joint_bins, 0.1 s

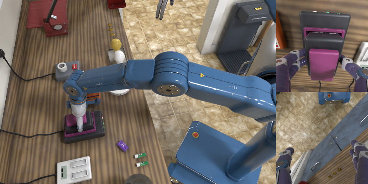R joints 133 0 63 0 -69 -90, 660 -225 1114, 0 0 -100, 0 100 0, 126, tips 0 -75 146, 12 74 147, -12 74 147. L joints 117 26 52 -19 -52 -59, 677 491 984, 13 13 -98, -71 70 0, 69, tips 0 45 146, 12 -40 147, -12 -40 147. Torso joints 780. Camera 252 718 1760, 31 -50 -81, -85 -53 1

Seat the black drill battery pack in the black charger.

128 128 128 128 128 128 255 128 128 128 128 128 128 128 128 128 128 128 128 128 128 128 146 128 130 128 128 126 128 128 126 128 128
